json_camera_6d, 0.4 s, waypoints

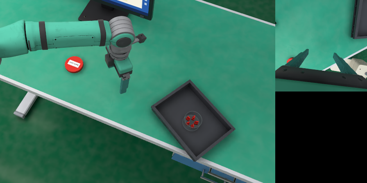R -80 -54 1052, -11 45 89, 41 84 -37, 110. Camera 1806, 3 -42 -91
{"arm": {"position": [-0.080, -0.054, 1.052], "rotation": [0.907, -0.318, 0.277, 0.406, 0.835, -0.371], "gripper": 0.110}}

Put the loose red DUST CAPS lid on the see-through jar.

{"arm": {"position": [-0.211, -0.117, 1.081], "rotation": [0.706, -0.615, 0.351, 0.706, 0.652, -0.277], "gripper": 0.110}}
